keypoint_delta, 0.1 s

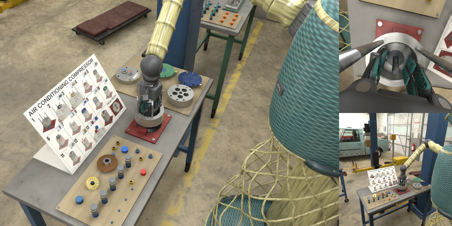R -26 905 957, -1 100 -1, -87 0 50, 50. Camera 991, 5 69 72, 100 -7 0

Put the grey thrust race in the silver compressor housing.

R500450500503501499496501503
